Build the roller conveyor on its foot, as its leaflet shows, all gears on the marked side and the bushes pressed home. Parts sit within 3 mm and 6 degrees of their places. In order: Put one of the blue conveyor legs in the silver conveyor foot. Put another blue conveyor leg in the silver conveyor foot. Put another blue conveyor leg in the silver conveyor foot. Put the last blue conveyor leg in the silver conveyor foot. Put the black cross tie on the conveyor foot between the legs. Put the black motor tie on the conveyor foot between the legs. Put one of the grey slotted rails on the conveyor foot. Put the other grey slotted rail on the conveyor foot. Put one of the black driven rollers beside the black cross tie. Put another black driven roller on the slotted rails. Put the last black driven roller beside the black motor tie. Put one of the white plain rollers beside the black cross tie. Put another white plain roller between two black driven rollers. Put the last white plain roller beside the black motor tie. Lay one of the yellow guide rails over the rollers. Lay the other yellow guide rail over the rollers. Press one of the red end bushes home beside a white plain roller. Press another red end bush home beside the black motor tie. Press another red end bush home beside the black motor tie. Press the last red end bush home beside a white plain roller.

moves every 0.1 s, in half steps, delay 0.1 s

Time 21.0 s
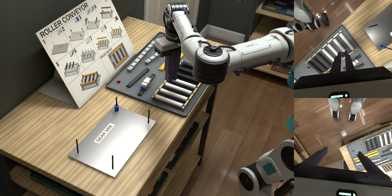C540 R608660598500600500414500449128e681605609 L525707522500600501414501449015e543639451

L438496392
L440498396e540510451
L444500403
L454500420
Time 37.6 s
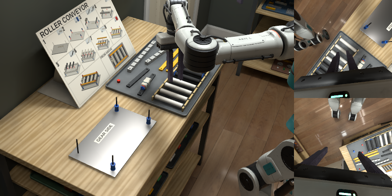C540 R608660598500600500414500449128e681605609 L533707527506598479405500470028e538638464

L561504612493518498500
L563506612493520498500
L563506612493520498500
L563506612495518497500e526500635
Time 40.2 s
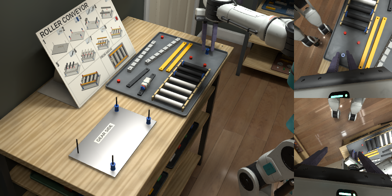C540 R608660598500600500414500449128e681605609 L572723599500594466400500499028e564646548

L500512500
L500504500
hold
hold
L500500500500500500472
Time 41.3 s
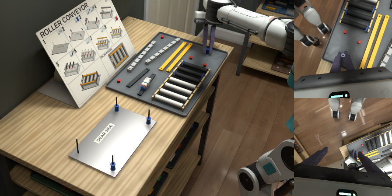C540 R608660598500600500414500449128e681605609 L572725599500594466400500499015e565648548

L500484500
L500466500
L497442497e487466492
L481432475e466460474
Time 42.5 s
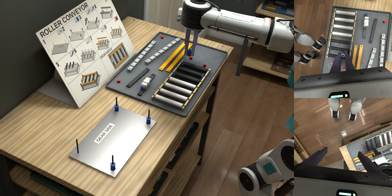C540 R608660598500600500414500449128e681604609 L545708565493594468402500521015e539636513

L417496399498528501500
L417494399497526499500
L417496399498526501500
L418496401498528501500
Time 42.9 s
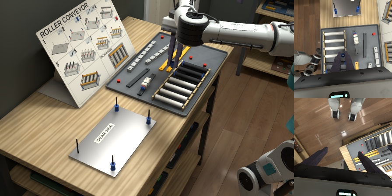C540 R608660598500600500414500449128e681605609 L527707542486594469409500541015e535636488

L420496400498528501500
L419496398498528501500e524504401
L417496399501528502500e529504406
L418496401501528502500
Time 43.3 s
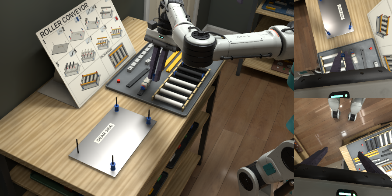C540 R608660598500600500414500449128e681605609 L509706519480594472420501560015e538637465

L418498401498528501500
L418498401498528501500
L418498401501528502500
L420500400501526502500
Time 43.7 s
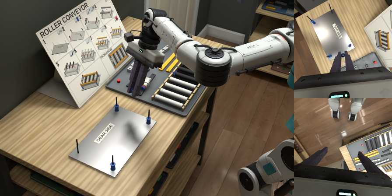C540 R608660598500600500414500449128e681604609 L488705495475594478436501577015e547640445

L420500400499522503500
L418500401499516503500e518506479
L418500401501510502500e504508494
L421500402501506502500
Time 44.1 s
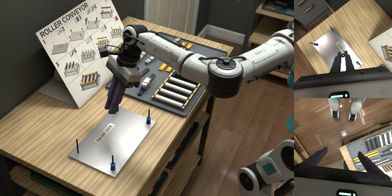C540 R608660598500600500414500449128e681604609 L471705472472594483448500585015e551641440

L427500409
L440498427
L459500453
L477500476
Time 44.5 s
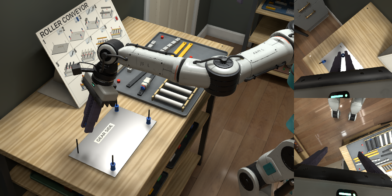C540 R608660598500600500414500449128e681604609 L456705453471594483449499586015e548640444

hold
L498498501498500501500
hold
hold
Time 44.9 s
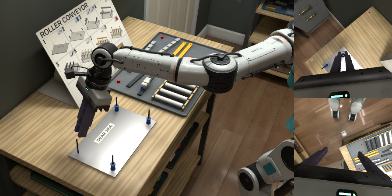C540 R608660598500600500414500449128e681604609 L455705451470594483449500586015e548640444

hold
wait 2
L488506496
L477510489
L480512490
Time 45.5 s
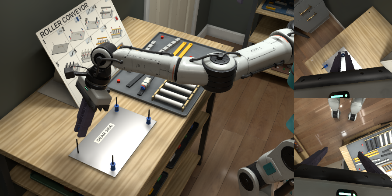C540 R608660598500600500414500449128e681604609 L454706451471594483449500586015e547640446

L489512493
L495512497
L497516499
L500522500
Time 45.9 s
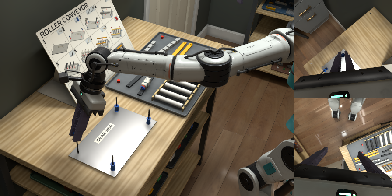C540 R608660598500600500414500449128e681604609 L451709449471594483449500586015e544639449

L500528500
L500538500
L501546502
L501546502
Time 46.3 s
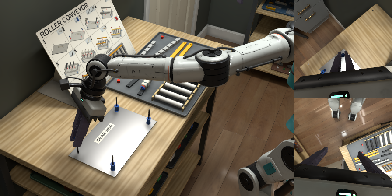C540 R608660598500600500414500449128e681604609 L451715449470594482449500586015e544640450

L500540500
L500528500
L500518500
L500508500
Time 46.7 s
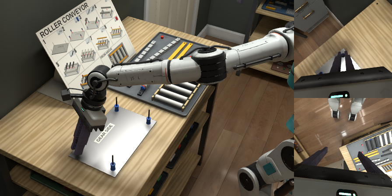C540 R608660598500600500414500449128e681604609 L451724449471594482449500586015e543640453

hold
hold
L500500500500500500513
hold
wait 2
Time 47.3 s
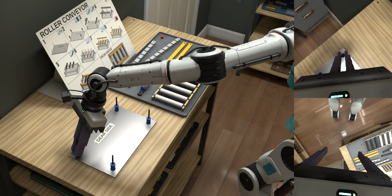C540 R608660598500600500414500449128e681604609 L451725449471594482449500586015e543641453

hold
hold
L500492500
L500478500
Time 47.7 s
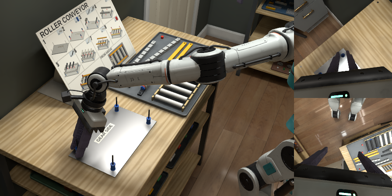C540 R608660598500600500414500449128e681604609 L451725449471594482449500586028e543641453

L501452504
L503422508
L514418529501498497500
L531438568503494495500
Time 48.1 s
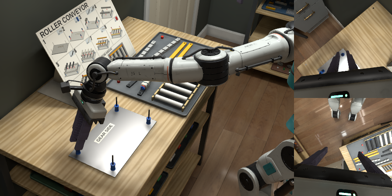C540 R608660598500600500414500449128e681604609 L451714450470594483449500586028e544640450

L546466599504488492500
L552488611505484490500
L554500617507482489500
L557504618509482489500
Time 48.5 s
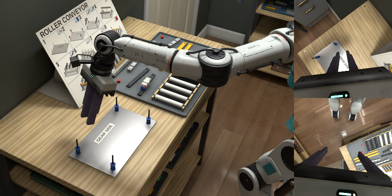C540 R608660598500600500414500449128e681604609 L461705472477596484441500581028e544639451

L557504618510482486500
L556502616510482486500
Re500500500 L556502616511482488500e482488546
L556504616511480490500
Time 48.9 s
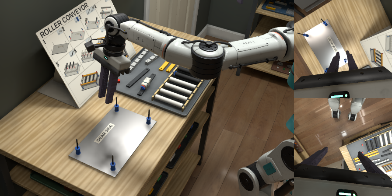C540 R608660598500600500414500449128e681604609 L472705495486598487432500573028e541638457

L552504617511480490500
L553512615511482488500
L552516616511484490500
L553520613510484492500
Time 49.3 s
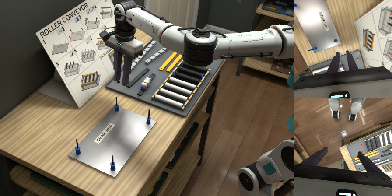C540 R608660598500600500414500449128e681604609 L484707521495600494422500562028e537636469

L551524607509488495500
L543532597507494496500
L534532575
L520526548502498499500e499502536
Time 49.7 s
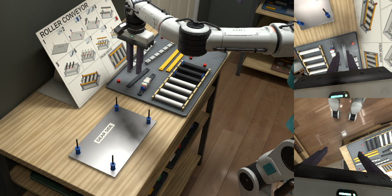C540 R608660598500600500414500449128e681604609 L494712544500600499416500555028e535637482

L510516524e499500517
L505508509e499500503
Le499500498
hold
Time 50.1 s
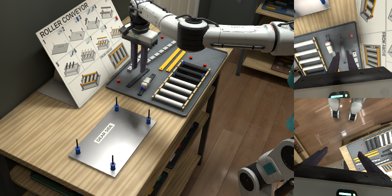C540 R608660598500600500414500449128e681604609 L498717551500600500416500554028e535638487

hold
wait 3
L498508501
L497518499
L499532498
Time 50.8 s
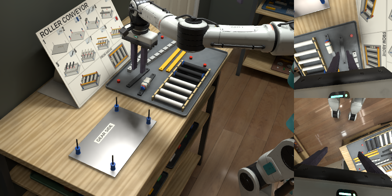C540 R608660598500600500414500449128e681604609 L497718551500600500416500554028e535638487

L499542498
L500536500
L500524500
L500510500
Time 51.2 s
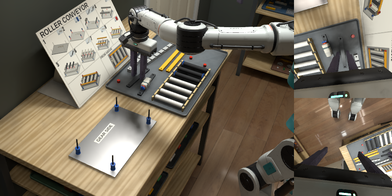C540 R608660598500600500414500449128e681604609 L497725551500600500416500554028e535641488

hold
hold
hold
L500500500
L500500500500500500472
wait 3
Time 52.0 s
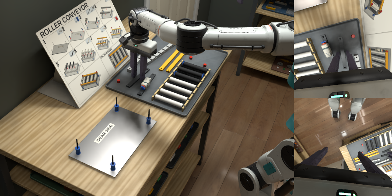C540 R608660598500600500414500449128e681604609 L497726551500600500416500554027e535641488

hold
hold
L500494500
L500484500
L499466498
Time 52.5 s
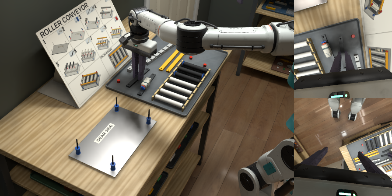C540 R608660598500600500414500449128e681604609 L497726551500600500416500554015e535641488

L501444496
L499432477500488500500
L494434445500464500500
L493450422499442498500
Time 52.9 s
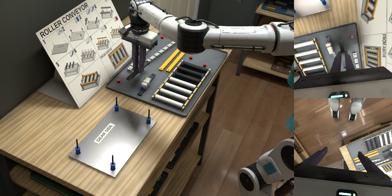C540 R608660598500600500414500449128e681604609 L497715549500600500414500551015e535638484

L492472418499426498500
L493486422499418498500
L493494422499416498500
L492496420497414499500
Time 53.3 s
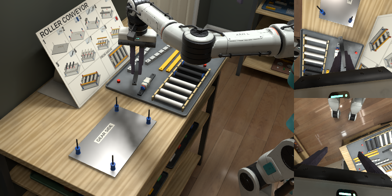C540 R608660598500600500414500449128e681604609 L495707531500600501400500500015e537637468

L492498418497414499500
L492498420500414500500
L492498420500414500500
L493500416500428500500e527510449
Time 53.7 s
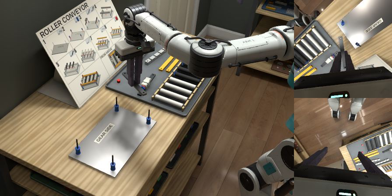C540 R608660598500600500414500449128e681604609 L493706514500600500421500439015e541638455

Re499502498 L492500408499448498500e531516447
L491500417499470498500
L494500443500488500500
L497502467
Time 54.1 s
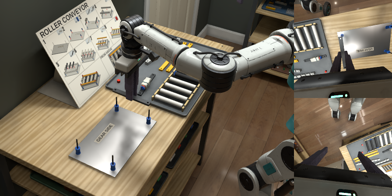C540 R608660598500600500414500449128e681604609 L492706495500600501452501412015e548640444

L498500488
hold
hold
hold
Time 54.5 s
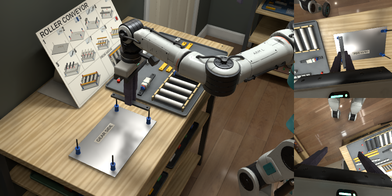C540 R608660598500600500414500449128e681604609 L491706491500600500453500412015e549640442

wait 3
L506504511
L510510518
L510512516
L506510511
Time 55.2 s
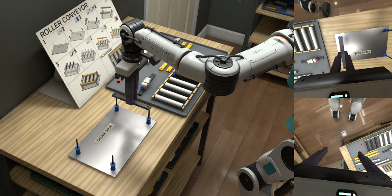C540 R608660598500600500414500449128e681604609 L493708493500600500453500412015e549640443

L502512506
L501516502
L500520500
L500526500
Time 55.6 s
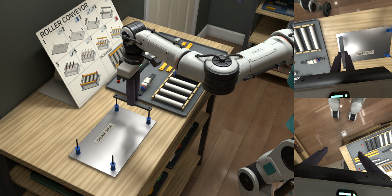C540 R608660598500600500414500449128e681604609 L493710494500600500454500411015e548640443

L500532500
L500532500
L500528500
L500520500
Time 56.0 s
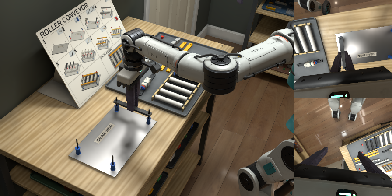C540 R608660598500600500414500449128e681604609 L493717494500600500453500412015e548640443

L500510500
hold
hold
L500500500500500500515
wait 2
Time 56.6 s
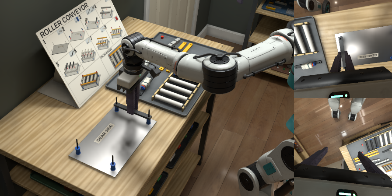C540 R608660598500600500414500449128e681604609 L493719494500600500453500412015e548640444

hold
hold
hold
L500492500
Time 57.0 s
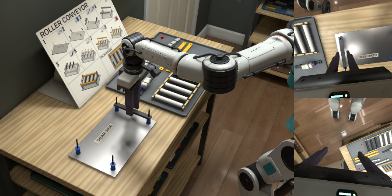C540 R608660598500600500414500449128e681604609 L493719494500600500453500412030e548640444

L500476500
L501454510500492500500
L507432527501482502500
L511440545501462504500
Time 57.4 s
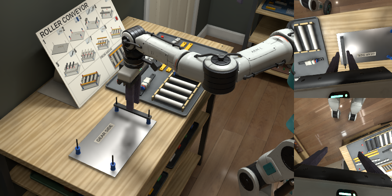C540 R608660598500600500414500449128e681604609 L493712495500600500457500410030e548640444

L515472556500436506500
L517500564501420508500
L517512564501416508500
L517514562501414508500
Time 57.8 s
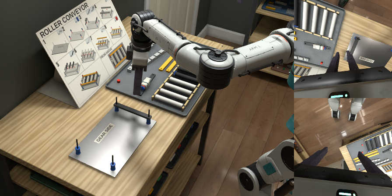C540 R608660598500600500414500449128e681604609 L497707508494600499505499400030e546639447

L516516560498414507500
L516518560496414508500
Re500500500 L518520559494414508500e474490568
L519520561496420506500
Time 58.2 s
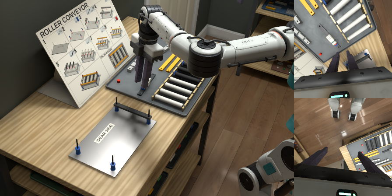C540 R608660598500600500414500449128e681604609 L501711522491599491565499424030e540638458

L520518565496428506500
L522522558497448503500
L516516547498476501500
L508510529
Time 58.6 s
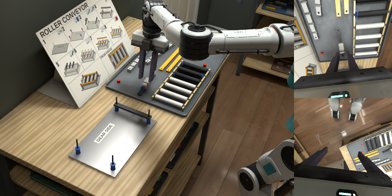C540 R608660598500600500414500449128e681604609 L505715535493598484592500461030e536637475

hold
L501500502
hold
hold
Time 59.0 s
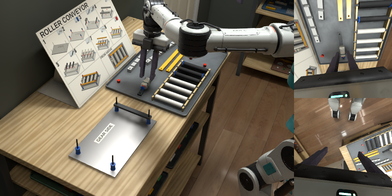C540 R608660598500600500414500449128e681604609 L505716537494598483592500462030e535637479

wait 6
L501500497
hold
L500500500
hold
L500502500500500500505
L499514498
